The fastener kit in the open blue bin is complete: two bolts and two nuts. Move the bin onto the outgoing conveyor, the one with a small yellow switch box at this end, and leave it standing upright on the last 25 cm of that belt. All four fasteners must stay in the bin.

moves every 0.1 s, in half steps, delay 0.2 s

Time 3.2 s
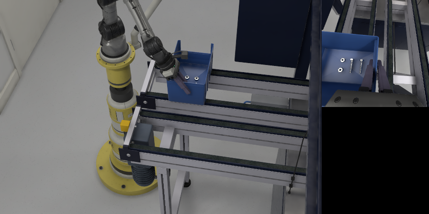C549 R511861583551585489478500402005e447767642

R500488498
R500468498
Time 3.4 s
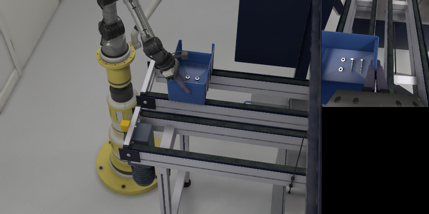C549 R511861584552585490478501402003e447767642

R502442500
R502420502
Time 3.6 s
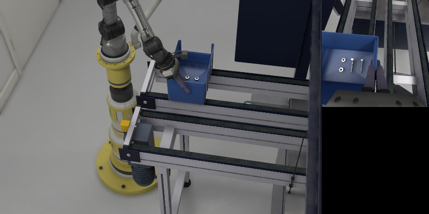C549 R511859583551585489478500402003e447766642

R500432500
R498468500
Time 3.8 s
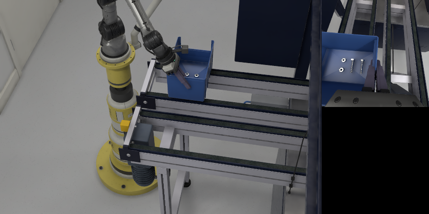C549 R511852583551585488479499402003e445765645

hold
hold
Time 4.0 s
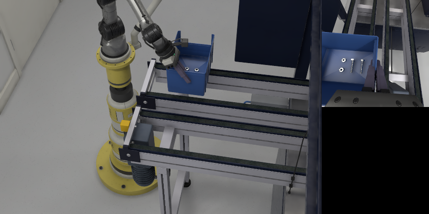C549 R511846583551585488479499402003e444763648

R498498498504500498500
R492498481
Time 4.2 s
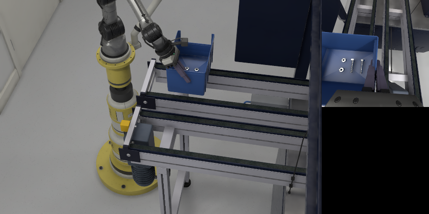C549 R511846583551585487478498402003e444763648

R487498460504500498500
R479498443
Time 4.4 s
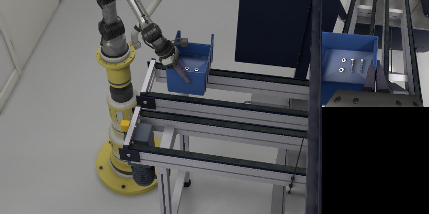C549 R510845582551585488479499402003e444763648

R472496428
R468498417
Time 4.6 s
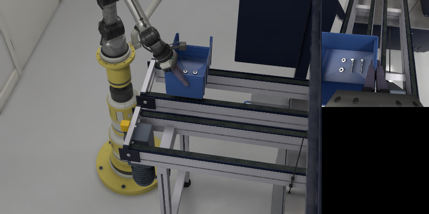C549 R508845577551585489479500402003e444764644

R466498411504502498500
R466498411
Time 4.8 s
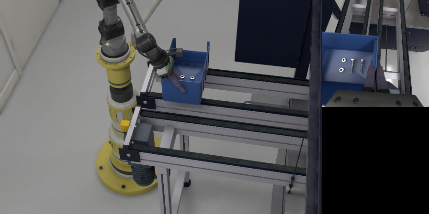C549 R505845568551585489479500402003e445765639

R466498411
R466500411
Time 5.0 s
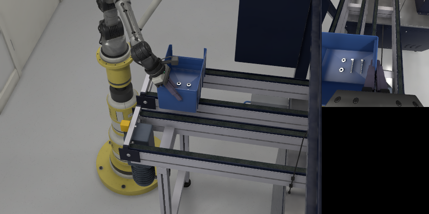C549 R501845558552585490479502402003e445768632

R466500411502500500500
R466502411
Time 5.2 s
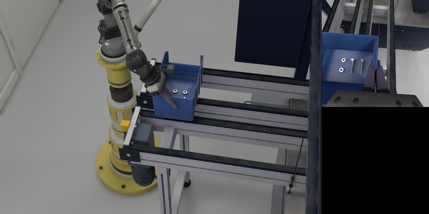C549 R497845548552585490479501402003e445772624

R468506412
R471516420502502498500
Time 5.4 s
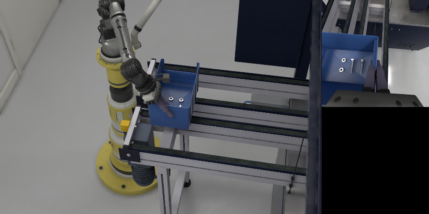C549 R493846538551585491479502402003e444776616

R474528434
R481540455
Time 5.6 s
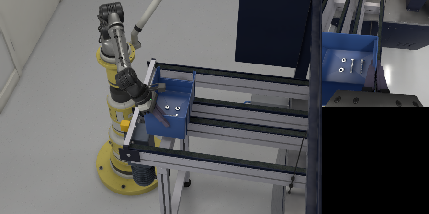C549 R490847529551585491479502402003e444783608

R491544475502500498500
R497540490
